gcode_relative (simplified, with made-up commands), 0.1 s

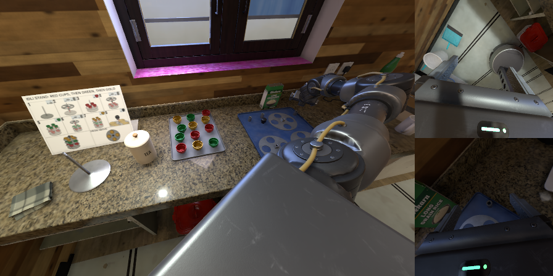R 260 -991 132, 19 -74 -64, -97 -25 0, 110. L 337 459 241, 0 0 -100, 0 -100 0, 110. Base. Head -43 47. Camera 108 -54 601, 50 -47 -73, -68 -73 0

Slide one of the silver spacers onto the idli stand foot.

T1 G91 G1 X1.1 Y-5.0 Z-15.8
